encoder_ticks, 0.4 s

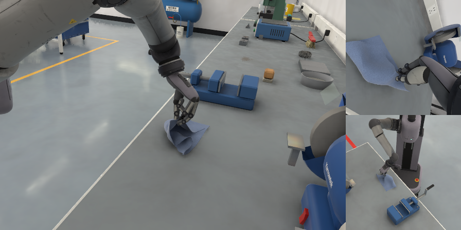R joints 133 27 39 104 97 75 -76, 490 -152 864, -25 -3 -97, 68 -72 -15, 0, tips 12 34 106, 21 41 105, 5 44 107, -8 36 47. Torso joints 657. Camera 161 -702 1197, 44 78 -45, 89 -45 8
3556,2353,2496,3236,3148,2903,1179,0,12,34,106,21,41,105,5,44,107,-8,36,47,657

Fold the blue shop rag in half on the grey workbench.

3631,2257,2518,3377,3062,2926,1290,0,14,49,100,18,33,102,5,33,102,-8,36,47,657
